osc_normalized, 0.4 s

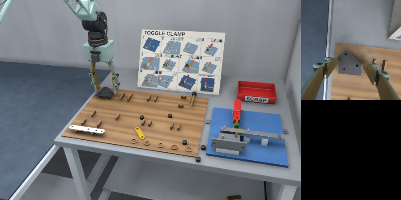R 744 -489 41, 0 0 -100, -56 -83 0, 91. Base. Camera -472 -406 744, 81 -20 -55, -28 -96 -6

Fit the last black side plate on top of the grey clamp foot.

[-0.002, 0.001, -0.005, 0.009, 0.010, 0.000, 0.54, 0.000, 0.000, 0.000]
